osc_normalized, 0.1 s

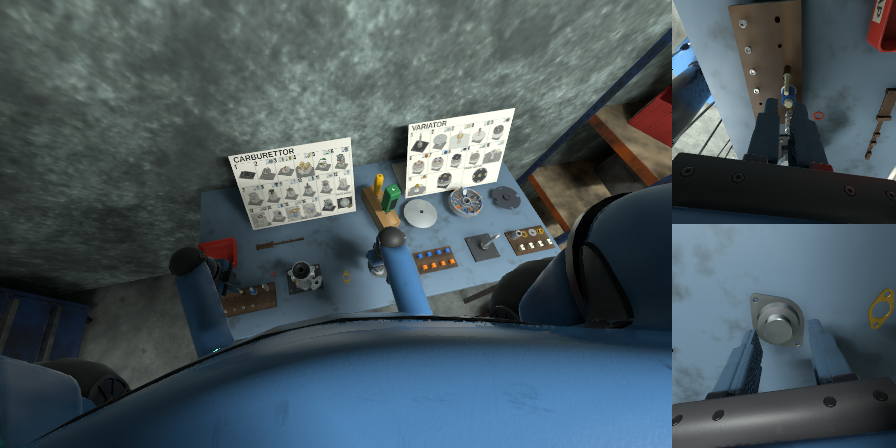R 345 -216 54, 0 0 -100, -12 99 0, 47. L 348 258 126, -4 -14 -99, 97 -24 0, 15. Base. Camera 92 -13 930, 45 -9 -89, -20 -98 0

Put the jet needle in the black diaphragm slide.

[0.000, 0.000, 0.000, 0.000, 0.000, 0.000, -0.01, -0.002, -0.002, -0.003, 0.000, 0.000, 0.000, 0.68, 0.000, 0.000, 0.000]
